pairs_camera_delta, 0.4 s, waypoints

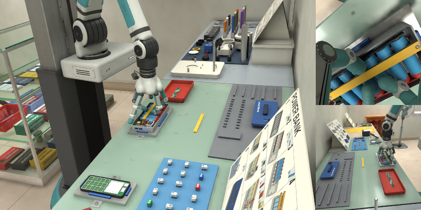R -29 24 1218, 5 89 45, 95 11 -30, 24, tips 0 -19 133, 107 -35 135, 12 17 132, -12 16 132, -109 -36 133. Base. Camera 1343, -7 -90 -44

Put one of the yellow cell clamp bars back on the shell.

position x=-1 y=-5 z=-3 rotation rx=+0.1 ry=-0.1 rz=+0.1 grip=-1 thumb thumb_x=+0 thumb_y=+0 thumb_z=+0 index index_x=+5 index_y=-2 index_z=-4 middle middle_x=-1 middle_y=-1 middle_z=+1 ring ring_x=+0 ring_y=+0 ring_z=+1 little little_x=-4 little_y=-1 little_z=-4 | base forward=+0 left=+0 turn_left=+0.0
